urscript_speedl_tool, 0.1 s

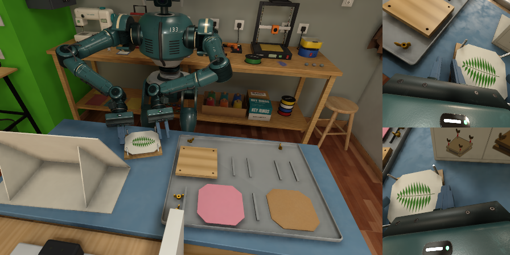R -269 587 695, 18 65 -74, -97 -3 -26, 0. L -100 587 737, 22 65 -73, -96 0 -28, 22. Base. Camera 620, 2 59 81, 100 -3 0

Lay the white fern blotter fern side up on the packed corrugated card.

speedl(in_tool([0.000, 0.030, 0.001, 0.00, 0.00, 0.00]), a=5) # right
rq_move(255) # right
speedl(in_tool([0.000, -0.031, 0.001, 0.00, 0.00, 0.00]), a=5) # left
rq_move(199) # left
set_base([0.000, 0.000, 0.00])
